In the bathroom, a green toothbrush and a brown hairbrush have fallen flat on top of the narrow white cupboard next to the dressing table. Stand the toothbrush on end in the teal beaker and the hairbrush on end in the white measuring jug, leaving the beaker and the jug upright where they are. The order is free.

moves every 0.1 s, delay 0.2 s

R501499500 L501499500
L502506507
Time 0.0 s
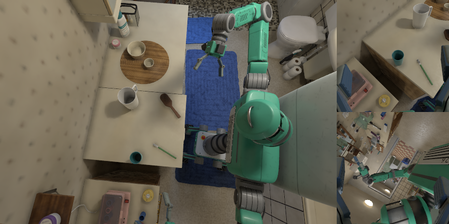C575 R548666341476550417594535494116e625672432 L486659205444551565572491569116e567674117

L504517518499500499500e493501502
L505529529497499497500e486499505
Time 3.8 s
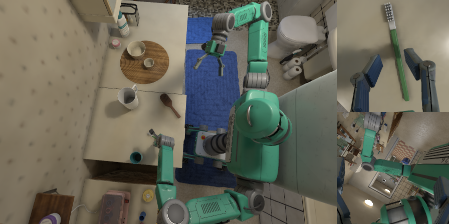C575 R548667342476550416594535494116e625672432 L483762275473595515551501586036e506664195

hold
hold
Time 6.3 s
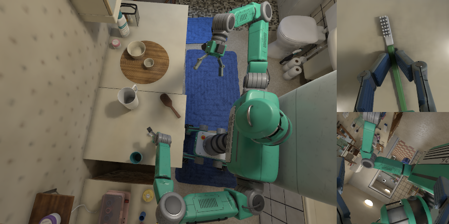C575 R548667342476550416594535494116e625672432 L480765277473595517551500586010e505667197

L495451494514510507500
L493454493518513510500
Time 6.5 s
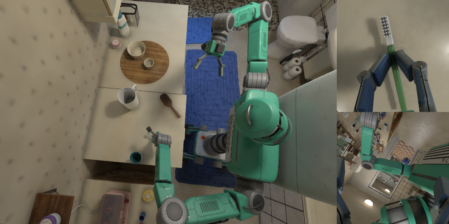C575 R548667342476550416594535494116e625672432 L479755277471593523555497584010e507663191

L491457491521515512500
L490458489522515513500
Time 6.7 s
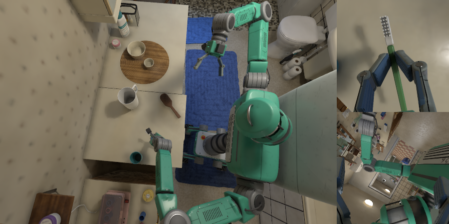C575 R548666342476550416594535494116e625672432 L478746276467587537563491577010e510661180

L488460488522514515500
L486461487521514516500
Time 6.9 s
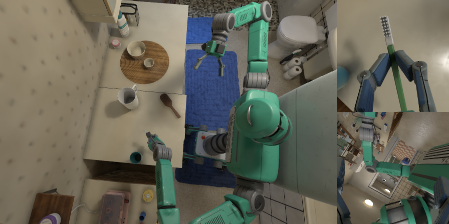C575 R548666342476550416594535494116e625672432 L475737273465577554572486568010e513663168

L484463484521513516500
L481465481521512517500
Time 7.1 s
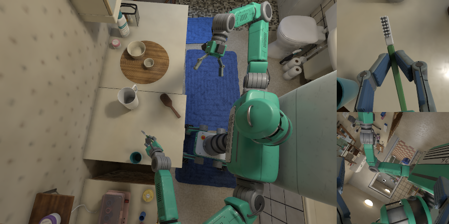C575 R548666341476550416594535494116e625672432 L472729271463563568580485558010e517666158

L479469479521511517500
L476472477521510518500
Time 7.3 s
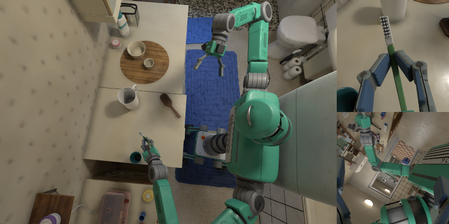C575 R548666342476550416594535494116e625672432 L468722267463548580587487548010e521669150

L473479474520508517500
L473487472518507516500
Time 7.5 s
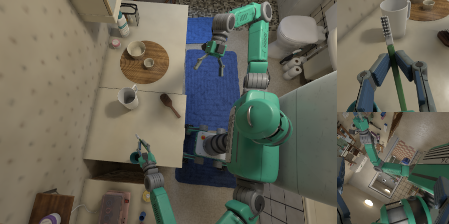C575 R548666342476550417594535494116e625672432 L463716263464530588591492540010e524670146

L476497474513504511500
L480504479507502505500
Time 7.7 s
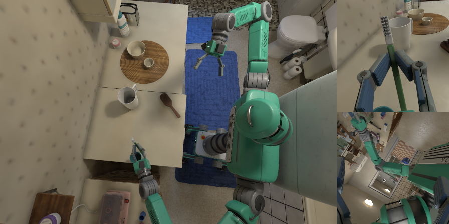C575 R548666342476550417594535494116e625673432 L457713257466514593594498534010e524673144

L489504488
hold
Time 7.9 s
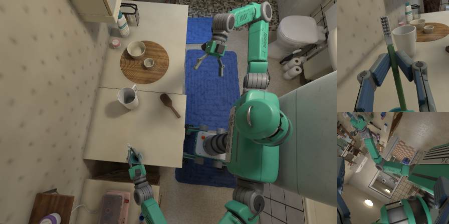C575 R548666341476550417594535494116e625672432 L453714252468507594595500532010e524676144

L501499500
hold
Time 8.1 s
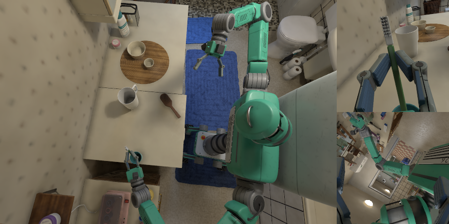C575 R548666341476550417594535494116e625672432 L452714251468507594595500532010e524676144

hold
hold
L501498500
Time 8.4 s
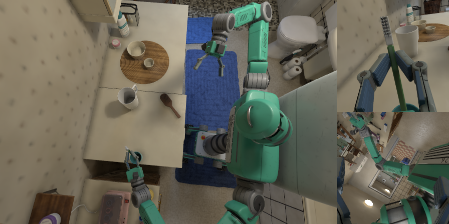C575 R548666342476550417594535494116e625672432 L452714251468507594595500532010e524676144

hold
L501498500
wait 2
L501511499500500501500
L502523497
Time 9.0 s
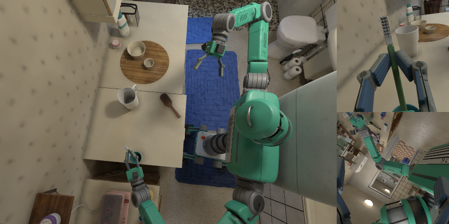C575 R548666342476550417594535494116e625672432 L452714252468507594595500532010e523676144

L502532496
L502535496501499500500
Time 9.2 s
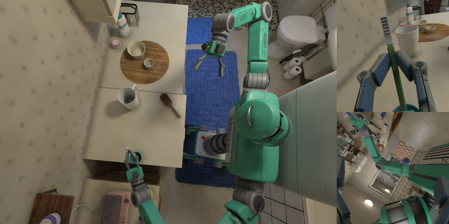C575 R548666342476550417594535494116e625672432 L452718252468507594595500532010e523679144

L502535496
L502531496
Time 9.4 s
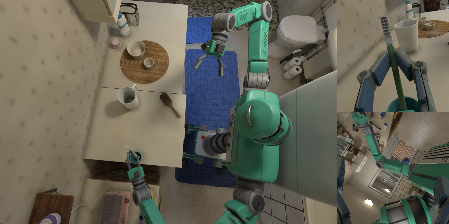C575 R548666342476550417594535494116e625672432 L452725251468507594595500532010e522684145

L502525497
L502519498
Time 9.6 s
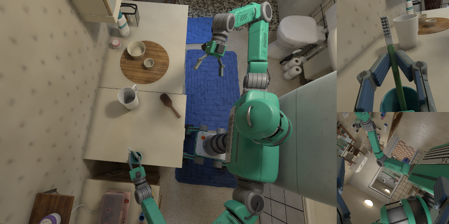C575 R548666342476550417594535494116e625672432 L452732250467506594594500533010e521688145

L502514499
L502510499
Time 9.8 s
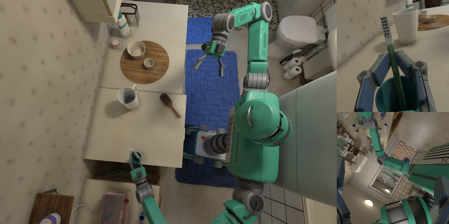C575 R548666342476550417594535494116e625672432 L452738250467506594594500533010e520690146

L501504499
hold
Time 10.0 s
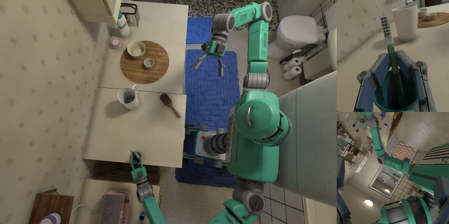C575 R548666342476550417594535494116e625672432 L453741249467506594594500533010e520692146

hold
L501499500500500500523
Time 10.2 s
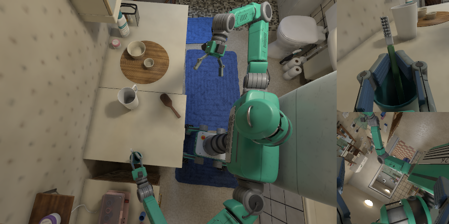C575 R548666342476550417594535494116e625672432 L453742249467506594594500533010e519692146

hold
hold
hold
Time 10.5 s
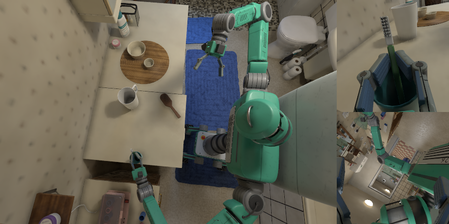C575 R548666342476550417594535494116e625672432 L453742249467506594594500533010e519692146

L501498499
hold
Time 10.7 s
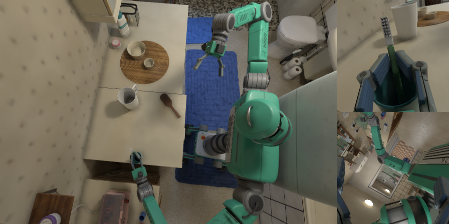C575 R548666342476550417594535494116e625672432 L453742249467506594594500533028e519692146

L502498498
L505497490
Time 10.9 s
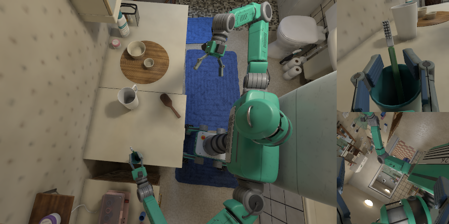C575 R548666342476550417594535494116e625672432 L453742249467506594594500533034e519692146

L508494479
L512488468
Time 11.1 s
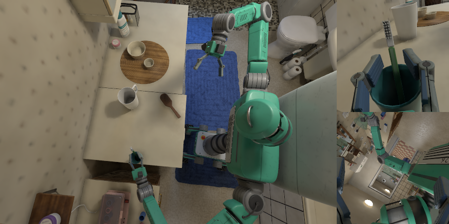C575 R548666342476550417594535494116e625672432 L453742249467506594594500533034e520692145

L514481462500500501526
L515475459
